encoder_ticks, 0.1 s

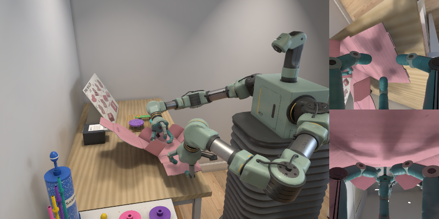R joints 60 38 -58 70 -76 89 14, 552 -112 80, -12 92 -38, -88 8 47, 31, tips 0 -24 134, 24 9 134, -18 10 133. L joints 76 43 -69 101 -111 92 125, 516 126 100, 4 -48 -87, -12 87 -48, 52, tips 0 33 137, 29 -17 137, -30 -19 138. Torso joints 305. Base. Camera 726 924 677, -15 -91 -38, -99 17 -1
2729,2482,1389,2850,1182,3059,2204,31,0,-24,134,24,9,134,-18,10,133,2914,2540,1262,3198,781,3100,3469,52,0,33,137,29,-17,137,-30,-19,138,305,0,0,2048

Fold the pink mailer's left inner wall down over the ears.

2726,2482,1391,2851,1184,3057,2202,25,0,-21,133,19,10,133,-18,10,133,2936,2518,1273,3198,787,3114,3491,36,0,31,137,25,-14,135,-25,-14,135,305,0,0,2048
